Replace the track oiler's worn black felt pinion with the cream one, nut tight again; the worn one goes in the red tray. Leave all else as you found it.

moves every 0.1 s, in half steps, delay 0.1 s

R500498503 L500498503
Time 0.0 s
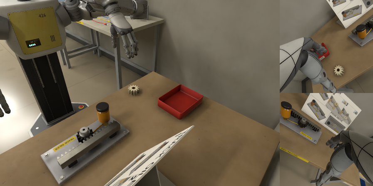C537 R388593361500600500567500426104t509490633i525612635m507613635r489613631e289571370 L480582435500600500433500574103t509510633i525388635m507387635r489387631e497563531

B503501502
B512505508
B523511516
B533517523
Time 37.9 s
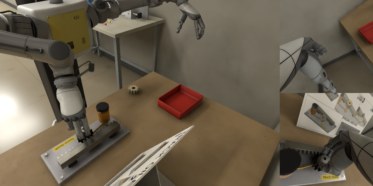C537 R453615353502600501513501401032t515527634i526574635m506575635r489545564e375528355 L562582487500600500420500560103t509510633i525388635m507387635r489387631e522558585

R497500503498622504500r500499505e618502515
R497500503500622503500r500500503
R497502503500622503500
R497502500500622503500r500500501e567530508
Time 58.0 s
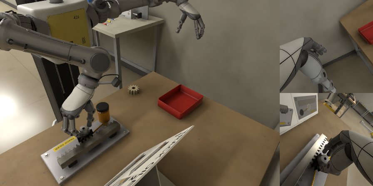C537 R453615353500600500435500424032t515527634i526575635m507575635r489543571e393528358 L562582487500600500420500560103t509510633i525388635m507387635r489387631e522558586

Rt501504500i500497500m500497500
Rt501505500i500496500m500493500
R497498500500498500500t501505500i500495500m500495500
Rt500502500i500495500m500495500
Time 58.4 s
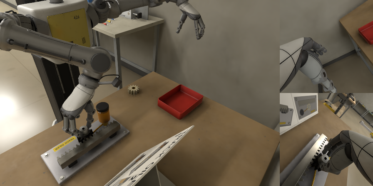C537 R453615353500600500436500423024t515530635i526571635m507569635r489543571e393528358 L562582487500600500420500560103t509510633i525388635m507387635r489387631e522558586

R497500500500496500500t500500499i500495500m500496500
R497500500500490500500t501508498i500498499m500497499e503494503
R498498501500464500500t503525492i499492497m499491496r500501497
R498498501500432500500t505538485i497485494m499486493r500500497
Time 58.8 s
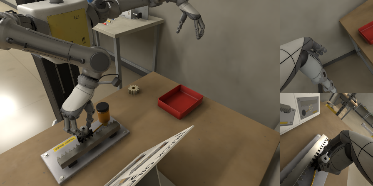C537 R453615353500600500445500417020t515532634i526568635m507567635r489544570e392527358 L562582487500600500420500560103t509510633i525388635m507387635r489387631e522558586

R497496500500404500500t505541481i497481493m499482491r500500497
R496496498502386499500t505540480i497480492m499481490r500500497
R496496498502380499500t504539482m499482491r500500497e386498493
R497496497500378497500t504536484i497481493m499483492r500500497
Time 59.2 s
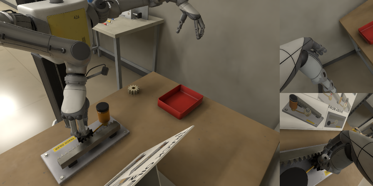C537 R453615353499600501517501402017t516534634i526568635m507567635r489544566e373525356 L562582487500600500420500560103t509510633i525388635m507387635r489387631e522558586

R499496498500384497500t503534485i497483493m499484492r500501497
R497494500500390497500t503530488i497485495m499486494r500501497e401522501
R497496500500402497500t502528489i497486495m499488494r500501497
R499496498502414496500t502526490i498487496
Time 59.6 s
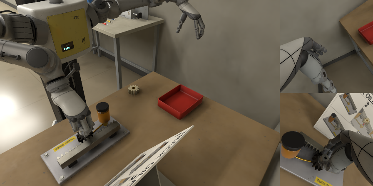C537 R453614353498600499582501443018t516534634i525569635m507567635r489545562e353529356 L562582486500600500420500560103t509510633i525388635m507387635r489387631e522558586

R499496498503430497500t502525491m499488495r500501498
R500496497502460496500t502525491
R499496498502486496500t502526490i498486495r500502499
Rt502526490
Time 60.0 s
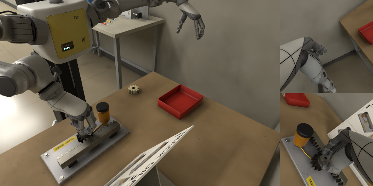C537 R453614352500600499596500473018t516534634i526569635m506567635r489546560e347533356 L562582486500600500420500560103t509510633i525388635m507387635r489387631e522558586

Rt502526490
Rt502528489i498485495m500487494
Rt502529489
R498488501t501525491i498487496m500489495
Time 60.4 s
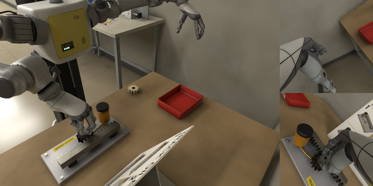C537 R453614352500600500596500473018t516534634i526568635m506567635r489547560e347533356 L562582486500600500420500560103t509510633i525388635m507387635r489387631e522558586

R497472500500502500500t500522492i498488496m500490495
R489460496500514500500t500520493i498489496m500491496
R477460491500532500500t500518494m500492496
R461468486500550500500t500517495i498490497m500492497
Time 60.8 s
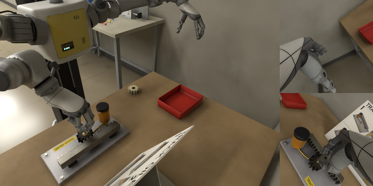C537 R450608351500600500593500463018t516533634i526568635m507568635r489547560e344531358 L562582486500600500420500560103t509510633i525388635m507387635r489387631e522558586

R450482482500564500500t500517495i498491497e483480514
R445500476500574500500t500517495m500493497
R443516473498578501500t499517495
R444538474500574503500t499516495i499492498
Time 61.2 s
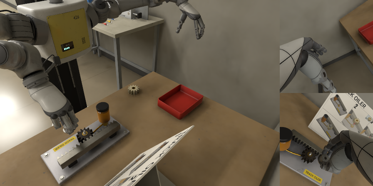C537 R440607346501600501564500423019t516533634i525568635m507567635r489547560e340529360 L562582487500600500420500560103t509510633i525388635m507387635r489387631e522558586

R449558478500566503500t499516495
R462570483500552503500t499516495
R477574491497532503500t499516495
R487562498497516503500t499516495
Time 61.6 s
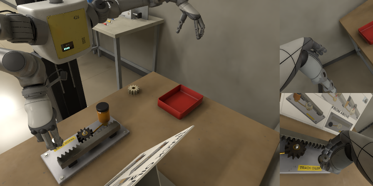C537 R432621342501600501532500405019t516533634i526568635m507568635r489547560e346531357 L562582486500600500420500560103t509510633i525388635m507387635r489387631e522558585

R493544501498506501500t499516495e533506490
R496524501t499516495
Rt499515495
Rt499515495
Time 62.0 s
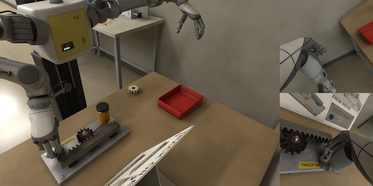C537 R432627342500600500529500404019t516533634i526568635m507568635r489547560e349532356 L562582487500600500420500560103t509510633i525388635m507387635r489387631e522558586

Rt499515495
Rt499515496m499494498
Rt499515496
Rt499515496
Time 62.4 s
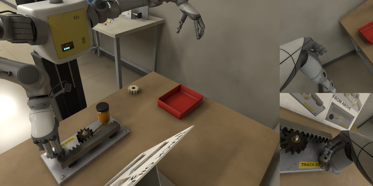C537 R432627342500600500529500404019t516533634i526568635m506568635r489547560e349532356 L562582487500600500420500560103t509510633i525388635m507387635r489387631e522558586

R500498503t499516495
Rt499515495
Rt499515495
Rt498515495m500493497
Rt498515496
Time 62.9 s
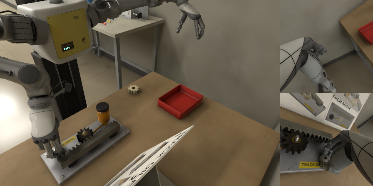C537 R432627343500600500529500404019t516533634i526569635m506568635r489547560e350532356 L562582487500600500420500560103t509510633i525388635m507387635r489387631e522558586

Rt499511497i499494498m500495498
Rt500503500i500498500m500499500
Rt500500499i500501500m500501500
R498498501500498500500t500500499
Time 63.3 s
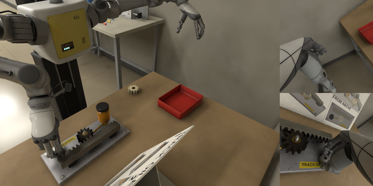C537 R432627343500600500529500404021t515532634i526569635m506568635r489547560e350532356 L562582487500600500420500560103t509510633i525388635m507387635r489387631e522558586

R498494501i500501500m500501500
R498480501500500500500t500499500i500501500m500501500
R501462502500506500500t499497500i500504500m500504500
R511448507500518500500t499493501i500507500m500508500r500498504
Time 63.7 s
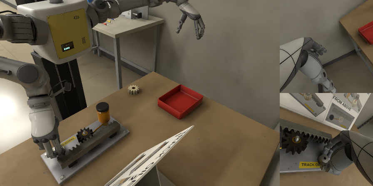C537 R432625343500600500529500404023t515530633i526571635m506570635r489547560e348531357 L562582486500600500420500560103t509510633i525388635m507387635r489387631e522558586

R520440512500534500500t498490500i500510500m500510500r500499505
R534434518500550500500t498489500i500510500m500511500r500499506
R545432522500564500500t498489500i500511500m500511500r500499506e601462501
R549436524501572502500t498490500i500510500m500510500e619462506
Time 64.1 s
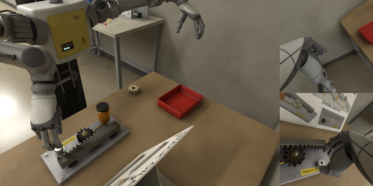C537 R437612345501600500502500400047t513519634i526583635m506582635r489545566e360525357 L562582487500600500420500560103t509510633i525388635m507387635r489387631e522558585

R548446525500574503500t499494500r500498504
R548464525500572503500
R545482522498568501500
R538508520500558500500
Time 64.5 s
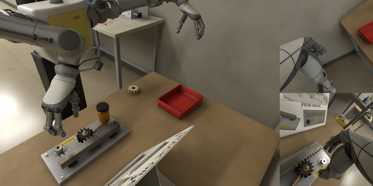C537 R447603350500600500453500412063t512511634i526591635m506590635r489543571e382521359 L562582487500600500420500560103t509510633i525388635m507387635r489387631e522558586

R530530517500548500500
R519554510500534500500
R510566505500520500500
R503560503500510500500e534530497
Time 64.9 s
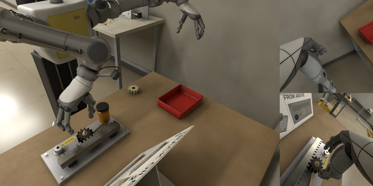C537 R453611353500600500428500431063t512511634i526591635m506590635r489543571e395528359 L562582487500600500420500560103t509510633i525388635m507387635r489387631e522558586

R498546501
R498534501
R497528500
R497516500
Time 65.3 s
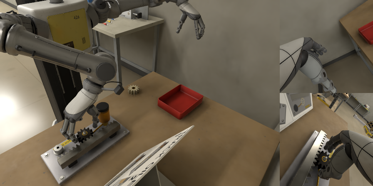C537 R453620353500600500426499433063t512511634i526591635m506590635r489543571e398531358 L562582487500600500420500560103t509510633i525388635m507387635r489387631e522558586

hold
hold
R498498501
hold
Rt501504500i499498500m500498500
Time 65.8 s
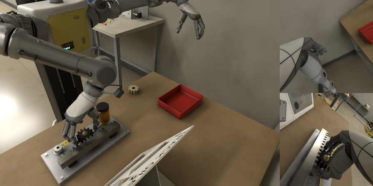C537 R453622353500600500426500433063t512511634i526591635m506590635r489543571e398532358 L562582487500600500420500560103t509510633i525388635m507387635r489387631e522558586

Rt501507500i499494500m500495500
Rt502510500i500491500m500492500
Rt501504500i500490500m500490500
Rt500499500i500495500m500495500
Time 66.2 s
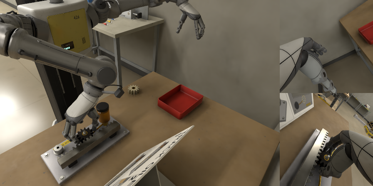C537 R453622353500600500426500433049t513518634i526583636m507584635r489543571e398532358 L562582487500600500420500560103t509510633i525388635m507387635r489387631e522558586

Rt500504500i500499500m500499500
Rt501512499i500497500m500498499r500501498
Rt501519497i499494499m500494498r500500497
Rt501517497i499493499m500493498r500500497
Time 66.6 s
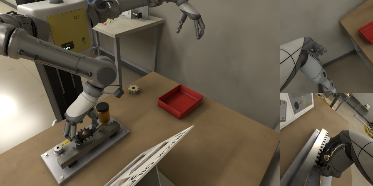C537 R454622353500600500426500433047t514520634i525583636m507584635r489544569e398532358 L562582487500600500420500560103t509510633i525388635m507387635r489387631e522558586

Rt501517497i499490498m500490498r500500497
Rt501517497r500500497
Rt501517497m499490498r500500497
Rt501518497m499491498r500501497
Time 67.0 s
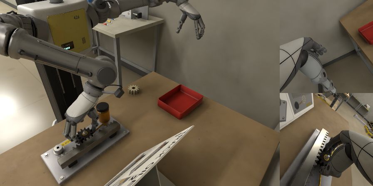C537 R453622353500600500426500433046t514520634i525582635m508583635r489543565e398532358 L562582487500600500420500560103t509510633i525388635m507387635r489387631e522558586

Rt501518497r500501497
R497494500t501518497r500501497
R497480500t501518497
R497462500t501518497r500501498
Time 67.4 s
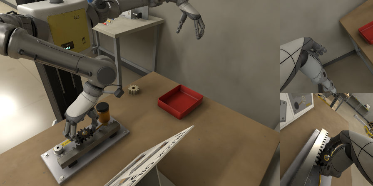C537 R453620353500600500426500433046t514520634i525582635m507583635r489545562e398531358 L562582487500600500420500560103t509510633i525388635m507387635r489387631e522558586

R497454500t501518496i500492499
R498450501t501518496r500502499
R501444502t501518496
R504438505500496500500t501518497i500491499
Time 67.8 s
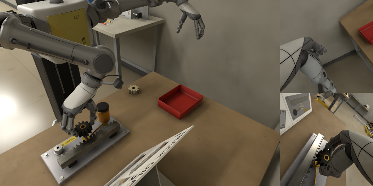C537 R454610353500600500426500433046t514520634i525582635m507583635r489547560e395526359 L562582487500600500420500560103t509510633i525388635m507387635r489387631e522558586

R519426513500490500500t501518497
R536420524500484500500t501518497e519462526
R558430537500474500500t501518497e540464531
R576448548500466500500t501518497
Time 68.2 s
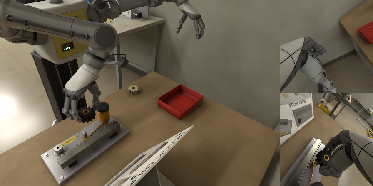C537 R461595357500600500434500425046t514520634i525582636m507583635r489547560e397519364 L562582487500600500420500560103t509510633i525388635m507387635r489387631e522558586

R588470554500460500500t501518497
R592488555500458500500t501518497
R595500556500458500500t501518497
R593508557500458497500t501518497
